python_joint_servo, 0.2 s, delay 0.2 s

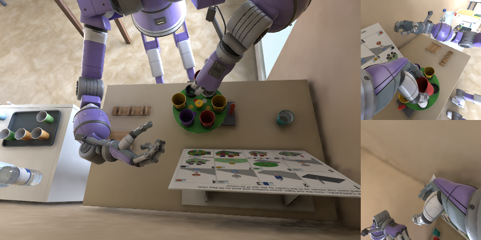R joints 80 29 -26 72 141 -58 10, 607 -83 249, -37 89 25, 93 33 17, 49, tips 15 15 124, 23 79 125, 6 79 125, -10 40 66. L joints -34 132 84 105 122 -73 21, 446 87 206, -48 -8 -87, -67 68 31, 38, tips 16 -19 124, 24 -72 126, 7 -73 126, -10 -40 64. Torso joints 312. Camera 782 16 721, -39 -4 -92, 20 97 -13
right.servo_j([1.399, 0.508, -0.453, 1.265, 2.462, -1.006, 0.179])
right.gripper.move(0.049)
right.move_thumb(0.015, 0.015, 0.124)
right.move_index(0.023, 0.079, 0.125)
right.move_middle(0.006, 0.079, 0.125)
right.move_ring(-0.010, 0.040, 0.066)
left.servo_j([-0.592, 2.297, 1.469, 1.831, 2.125, -1.269, 0.368])
left.gripper.move(0.038)
left.move_thumb(0.016, -0.019, 0.124)
left.move_index(0.024, -0.072, 0.126)
left.move_middle(0.007, -0.073, 0.126)
left.move_ring(-0.010, -0.040, 0.064)
torso.move(0.312)

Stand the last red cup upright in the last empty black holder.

right.servo_j([1.407, 0.521, -0.478, 1.266, 2.488, -0.996, 0.166])
right.move_middle(0.006, 0.078, 0.125)
left.servo_j([-0.649, 2.274, 1.544, 1.997, 2.047, -1.195, 0.041])
left.gripper.move(0.034)
left.move_thumb(0.016, -0.022, 0.124)
left.move_index(0.024, -0.071, 0.125)
left.move_middle(0.007, -0.072, 0.125)
